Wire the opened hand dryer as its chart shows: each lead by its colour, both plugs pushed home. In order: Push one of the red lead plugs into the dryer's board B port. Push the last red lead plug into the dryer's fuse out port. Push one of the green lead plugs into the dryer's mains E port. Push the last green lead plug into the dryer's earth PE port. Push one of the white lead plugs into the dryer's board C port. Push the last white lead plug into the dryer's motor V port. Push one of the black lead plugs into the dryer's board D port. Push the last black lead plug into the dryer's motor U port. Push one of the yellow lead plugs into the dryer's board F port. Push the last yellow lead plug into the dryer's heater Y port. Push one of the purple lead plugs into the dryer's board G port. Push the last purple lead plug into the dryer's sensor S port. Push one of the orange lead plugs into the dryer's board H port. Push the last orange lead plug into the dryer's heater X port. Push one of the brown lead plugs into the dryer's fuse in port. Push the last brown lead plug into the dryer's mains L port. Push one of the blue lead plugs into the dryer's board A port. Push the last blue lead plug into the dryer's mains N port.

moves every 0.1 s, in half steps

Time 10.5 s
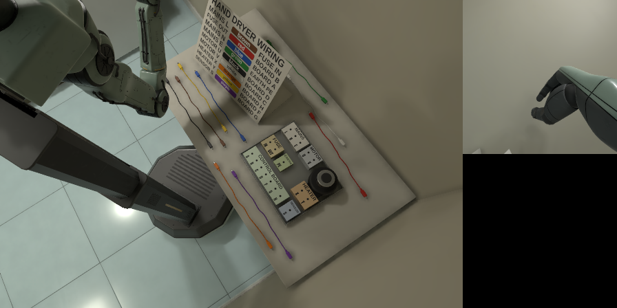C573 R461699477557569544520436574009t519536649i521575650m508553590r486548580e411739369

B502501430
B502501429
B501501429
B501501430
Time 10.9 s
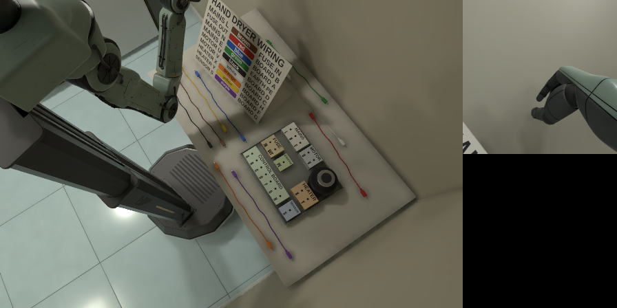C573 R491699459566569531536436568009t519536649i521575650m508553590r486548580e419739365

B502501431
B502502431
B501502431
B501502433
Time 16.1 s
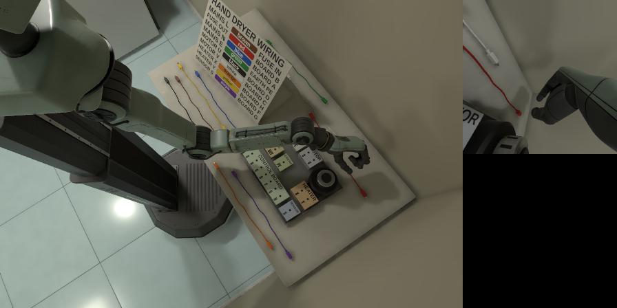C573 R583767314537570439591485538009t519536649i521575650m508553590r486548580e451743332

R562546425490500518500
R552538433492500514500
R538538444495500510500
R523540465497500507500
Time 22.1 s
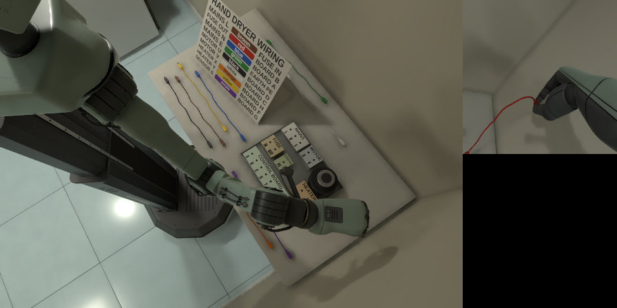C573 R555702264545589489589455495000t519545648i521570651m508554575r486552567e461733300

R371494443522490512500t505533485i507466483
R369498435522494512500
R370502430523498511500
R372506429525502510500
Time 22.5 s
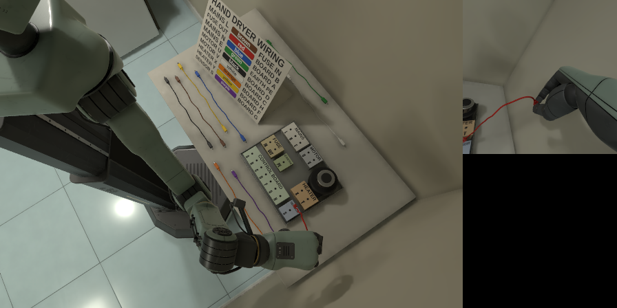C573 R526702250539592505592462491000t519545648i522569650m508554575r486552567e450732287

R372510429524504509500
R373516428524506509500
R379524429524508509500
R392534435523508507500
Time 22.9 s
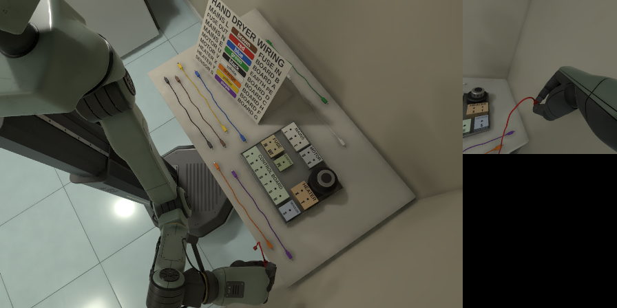C573 R498706236535592519593468480000t519545648i522569650m508554575r486552567e435731278

R405542441522508505500
R421554452520508506500
R436568464520508506500
R452578483518506506500
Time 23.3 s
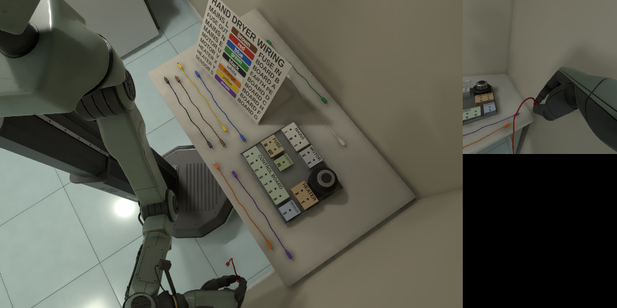C573 R483716227534589530592474472000t519545648i522569650m508554575r486552567e425733278

R466584502516502507500
R480588521517500508500
R491590536517500508500
R504592552516496511500t506531486i506468485
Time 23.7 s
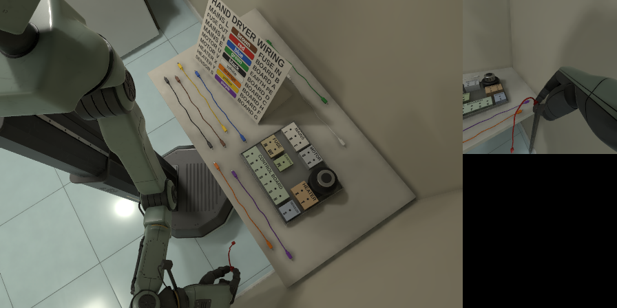C573 R478738233530585543593484468000t519545648i522569650m508554575r486552567e422738287

R512590565516492511500t506528488i505471487
R519584580516490511500
R523574591513490510500t506531486i506468485
R526564604512486509500t506533485i505466483
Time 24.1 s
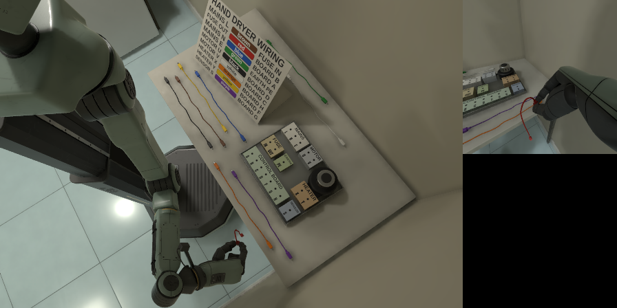C573 R482756252519581555596495474000t520545648i522569650m508554575r486552567e423744301

R531554615512482509500
R534544625511480507500
R537536632510478505500
R538524639509476504500
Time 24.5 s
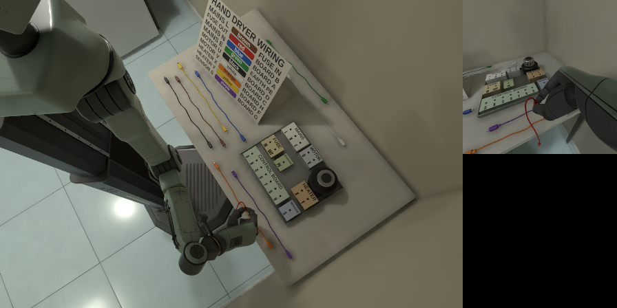C573 R489765280505577563599502490000t520545648i521569650m508554575r486552567e423747317

R541512644508476502500
R540508637508478498500
R535508629510480496500
R527508613508482498500
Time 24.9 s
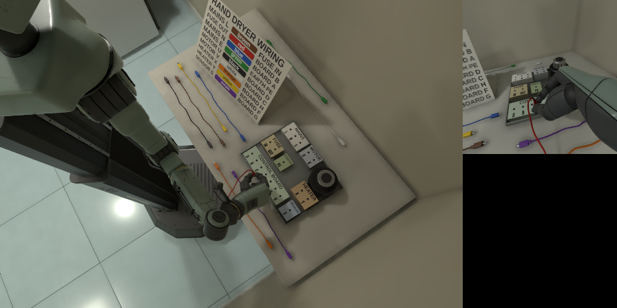C573 R496767307494574567600502506000t520545648i521569650m508554575r486552567e418749329

R517508597507486496500
R512516573506490494500
R507528550505494497500
R504532526
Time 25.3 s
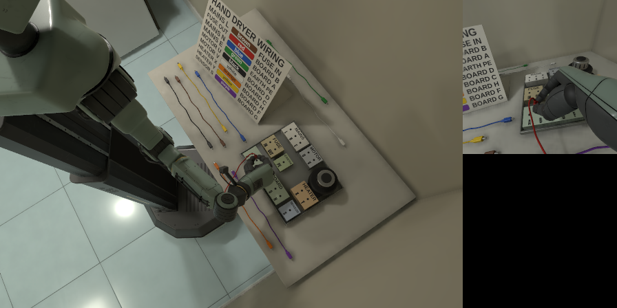C573 R499771324489572568599501515000t520545648i521569650m508554575r486552567e414748334

R501530506
R499520498t506531486i506468485
Rt506524491i505475490m500501499r500500499
Rt505517494i503482493
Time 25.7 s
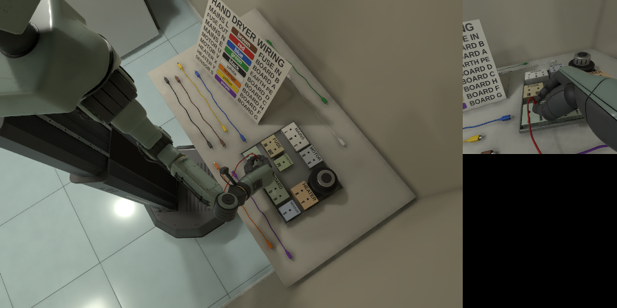C573 R499776325490572569599500515000t521545649i525569651m508554575r486552567e413748335

R502498499499500498500t504515495i501484494
Ri499483494
R500500500i501483494m500499501r500500501
hold
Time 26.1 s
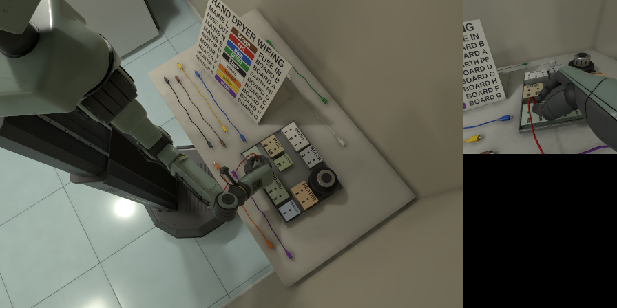C573 R499776325490572569599500515000t521545649i521570651m508554575r486552567e413748335

hold
hold
hold
R502500499502500499500
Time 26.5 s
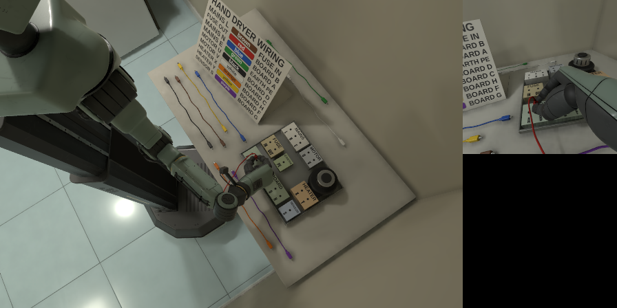C573 R499776325490572569599499515000t521545649i521570651m508554575r486552567e412748335

R503502493504500500500
R504504491506500499500
R501508494
R502510499
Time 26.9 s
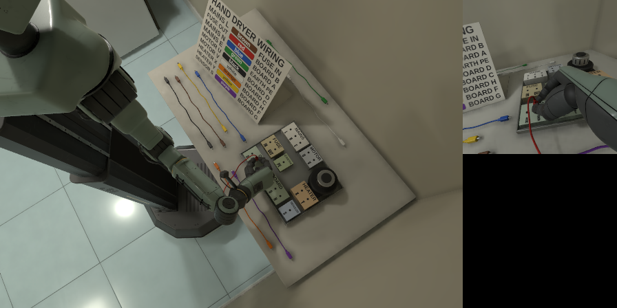C573 R500777323491570571599498515000t521545649i521570651m508554575r486552567e414748334

R500510500
R500510500t502517494
R501510502i503482493
R499512503t502520493i504478492
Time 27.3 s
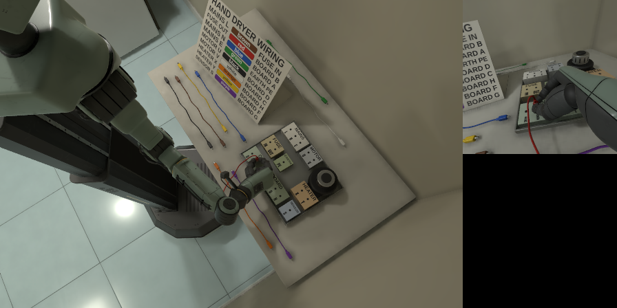C573 R500779323491570571599498515000t522545649i521570650m508554575r486552567e414748334

R498514504t502524491i504475490
R498514504t502527489i505472488
R498518504t502530487i506469486
R497520502t503533485i507466484
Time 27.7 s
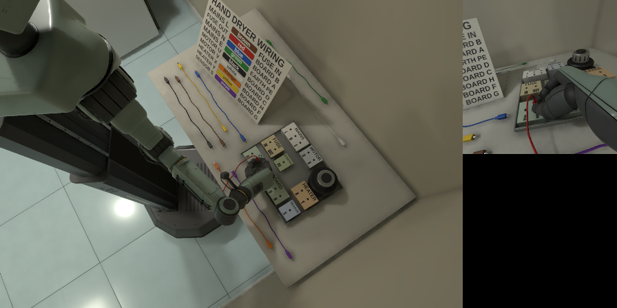C573 R500780323491570571599497515000t522546648i522570651m508554575r486552567e414748334

R498518501
R501498502t501532485
hold
R501502502
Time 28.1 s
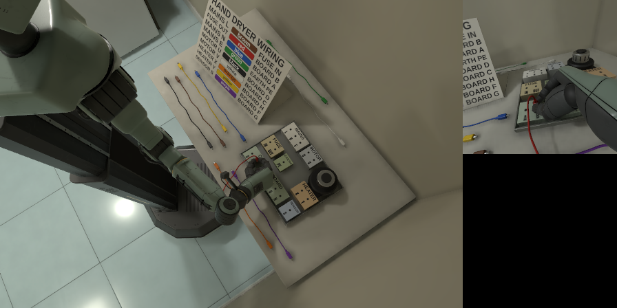C573 R500780323491570571599498515000t521546648i521570651m508554575r486552567e414749334

hold
hold
hold
R498502501t501517494i503482493
Rt500501500i500500501
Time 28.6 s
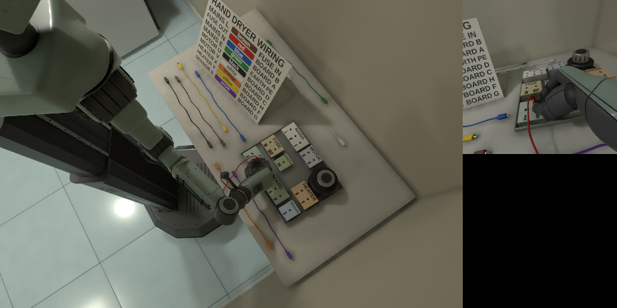C573 R500780323491570571599498515000t521546648i521570651m508554575r486552567e414748334

Rt500499500i500501500
hold
Rt500499500i500500499
hold
Rt500495499i500504499m500500501r500500501
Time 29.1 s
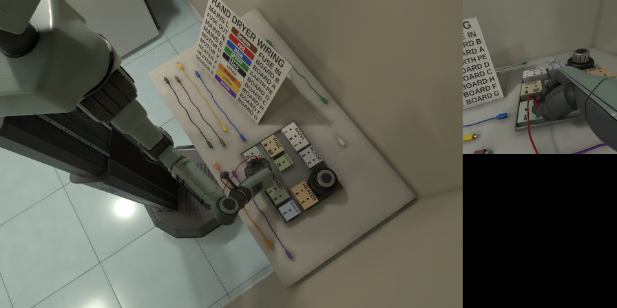C573 R500780323491570571599498515001t521544649i521573651m508554576r486552567e413748334

Rt499492500i499505499m500500502r500498505
Rt498492500i499505499m500499508r500499506
Rt498496500i499501500m500499506r500499506
R501490494t499499500i500499500m500499509r500499506
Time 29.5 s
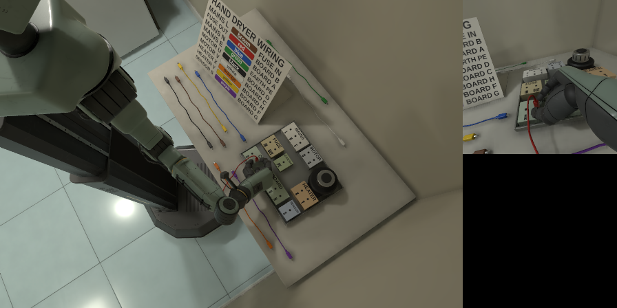C573 R499780323491570571599498515010t520536648i520578650m508553582r486551573e413748334

R502476487m500500506r500498505
R491470477498502501500m500500506r500498505
R474472469495504503500
R451488462493510504500m500500502
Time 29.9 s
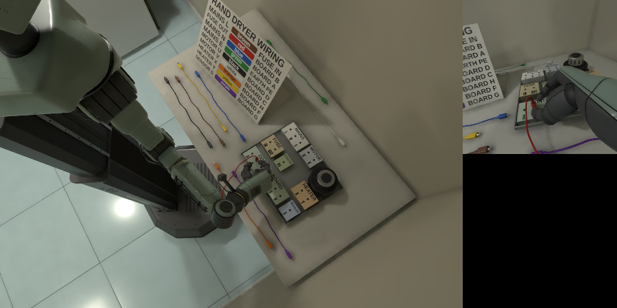C573 R497775319491571570599499513009t520536648i521577650m508552588r486548579e414749334

R425512459490518506500
R414522459490524506500
R419518463491528505500
R426514463491528505500
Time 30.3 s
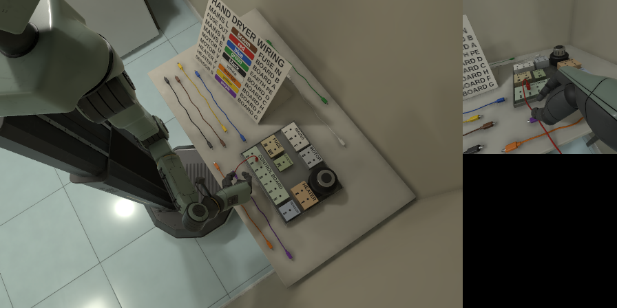C573 R480777310502575566600502495009t520536648i521576650m508552589r486548580e409747346

R430506459490526504500
R432500455490522499500
R432504455490520499500
R433520456493520500500
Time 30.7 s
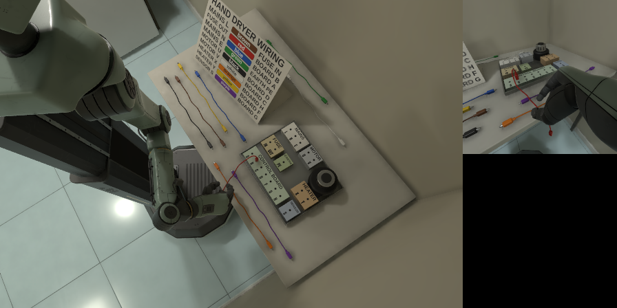C573 R466778300515580559597500475009t520536648i521576650m508552589r486548580e413746354

R434534461494518499500
R441554466497516499500
R451576474502516499500
R463584478504516500500
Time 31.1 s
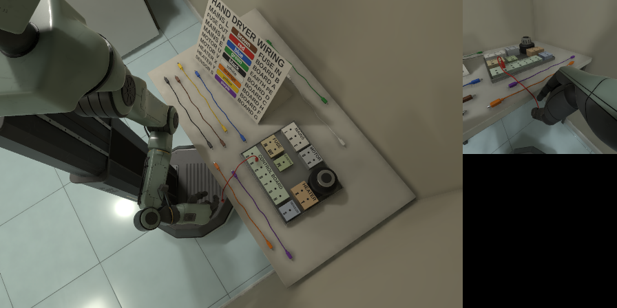C573 R453790293525580555592498462009t520536648i521576650m508552589r486548580e419746354

R477576479504516502500
R488564484502514503500
R497552495499510503500
R501532502
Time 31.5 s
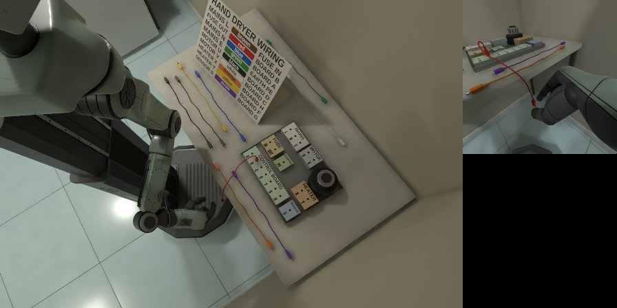C573 R450804289531578554588499452009t520536648i521576650m508552589r486548580e421746352

R501514502
hold
hold
R501500502
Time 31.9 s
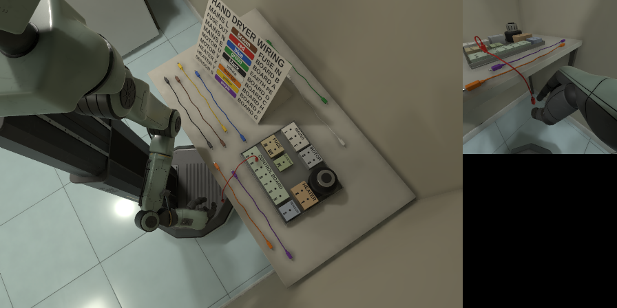C573 R450806289530579554588499452009t520536648i521576650m508552589r486548580e421746353

R510508513498498504500
R525516518497498507500
R542520500496496505500
R553522479495496503500
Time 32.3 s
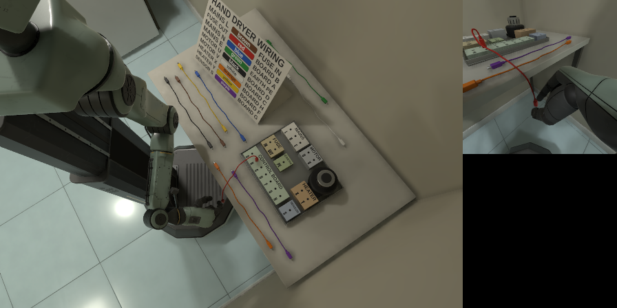C573 R457810290526581553589502454009t520536648i521576650m508552589r486548580e418746355

R543528485495498503500
R525534503
R514532515
R508526516t500501500i500499500
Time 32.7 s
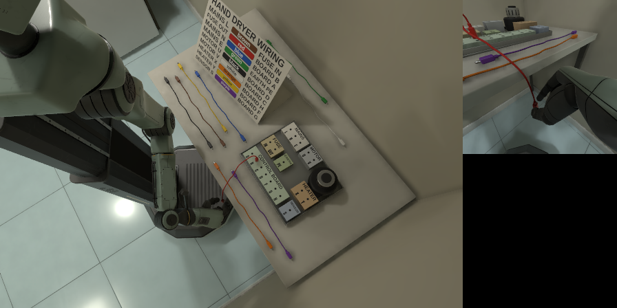C573 R463817291524582552589502455009t520536648i521576650m508552589r486548580e415746353

R504514510t500504500i501496500
hold
Rt500504500i501496500
Rt500504500i500496500
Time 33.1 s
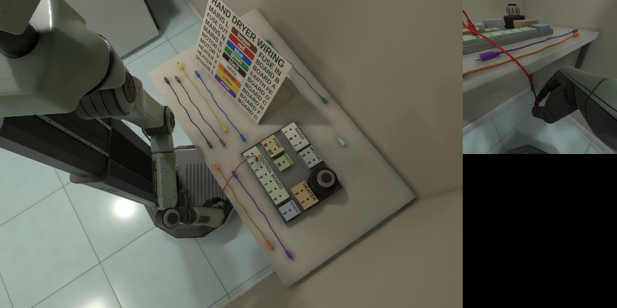C573 R463818292525582551589502455003t520540648i522572650m508552589r486548580e415746354

Ri500496500
Rt500504500i500496500
Rt500504499i501495499
Rt502517494i503483494m500500497r500500497
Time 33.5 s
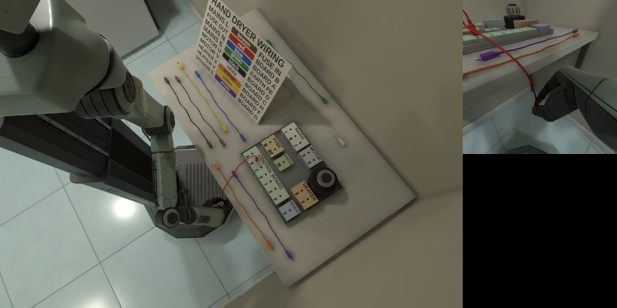C573 R463818292525582551589502455000t520542649i521570651m508552589r486548580e415746354

Rt503528488i505472487m500500496r500500496
Rt504531486i506469485
Rt504531486i506468484m500500496r500500497
Rm500500496r500500497
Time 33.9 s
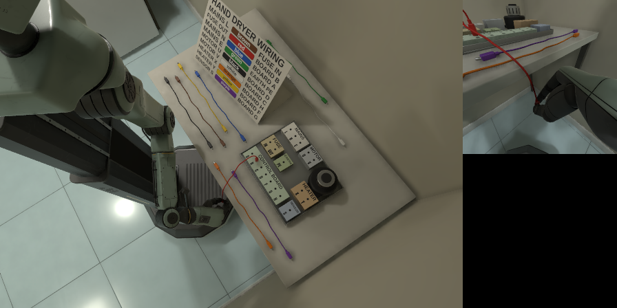C573 R463818292525582551589502455000t519545648i522569650m508553584r486548575e415746354

Rm500500496r500500497
Rm500500496r500501497
Rm500500496r500501497
hold
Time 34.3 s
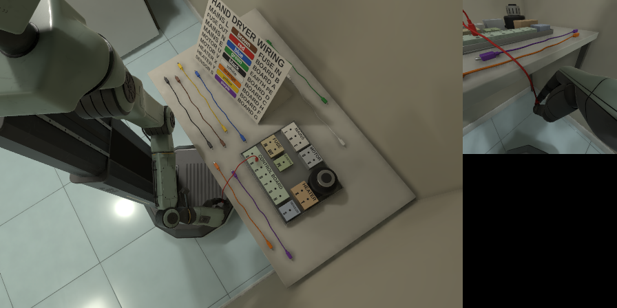C573 R463818292525582551589502455000t518545648i522569650m508553580r486549572e415746354

R500498500t506531487m500500497r500501497
R498482501
R496464500498498501500m500501498r500501498
R487448494493492507500
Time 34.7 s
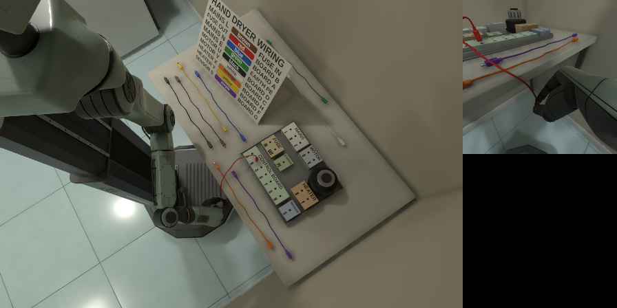C573 R462812292523583550590502456000t519545648i522568650m508553577r486550569e415746355

R480434486488486512500m500501499r500502499
R480418486485480514500
R485404491485478514500
R502390503488476507500
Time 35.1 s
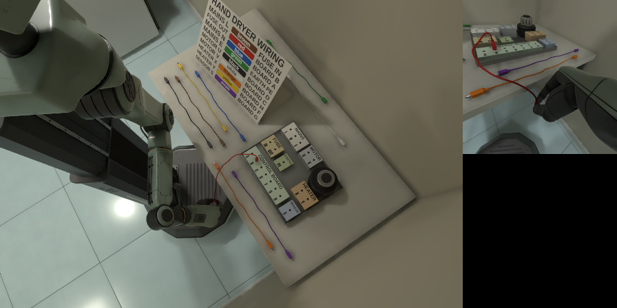C573 R458796289510590543594506466000t519545648i522568650m508554576r486552568e414746356

R523384519493474500500
R550404535498472497500
R570428546503472493500
R578456546507474496500
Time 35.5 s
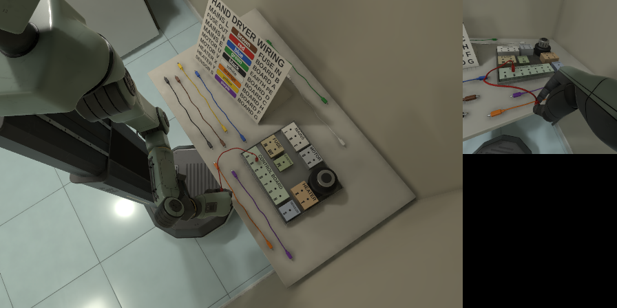C573 R469774297501591541599504488000t519545648i522568650m508554576r486552568e410746352

R581478540510478496500
R583486536510480496500
R591486533510480496500
R599484535510480496500
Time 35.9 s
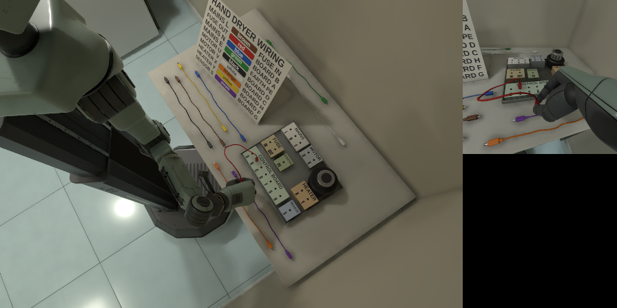C573 R485771304495589545600504503000t519545648i522568650m508554576r486552568e411748340

R604480544510478496500
R603478554511476495500
R597484570514474496500
R585490581516474499500t507531486i506469485
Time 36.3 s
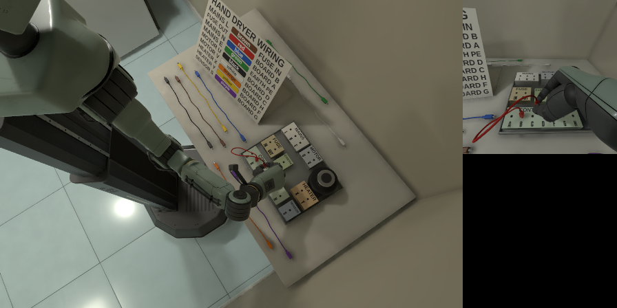C573 R507767316486585550597503522000t519545648i522568650m508554576r486552568e422748327

R566496584516478499500
R547500577513480499500
R529514559512486500500
R519526542510490501500
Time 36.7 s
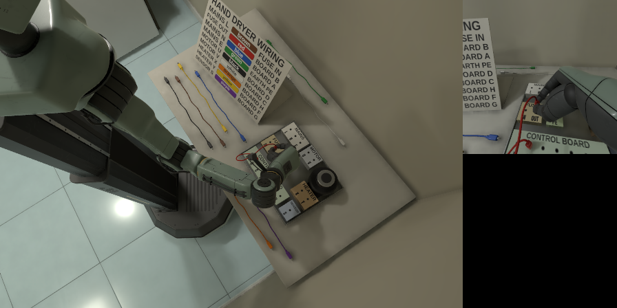C573 R517768332477580555593501538000t519545648i522569650m508554576r486552568e431747324

R508532525
R501532509
R498522501
hold
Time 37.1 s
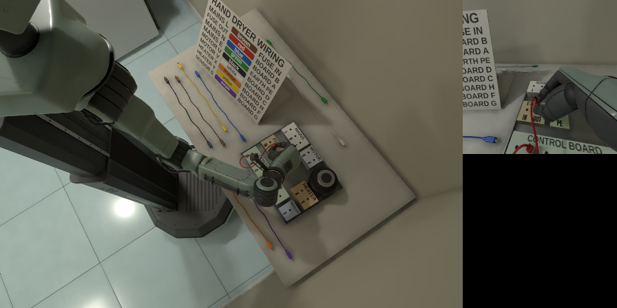C573 R518774335475579556592501540000t519545648i522569650m508554576r486552568e430747325

hold
R500500500
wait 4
R500504500
R499508498
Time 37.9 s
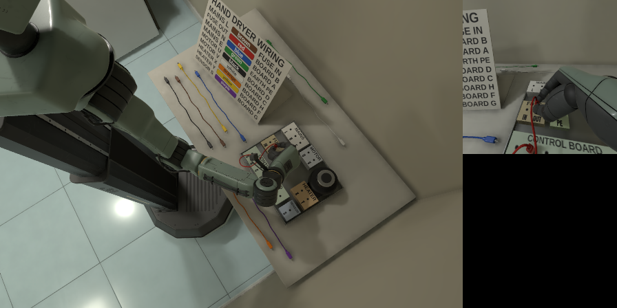C573 R518774335476579556592500539000t519545648i522569650m508554576r486552568e430747325

R499510498
R500510500t508531487
R500510500
R500510500
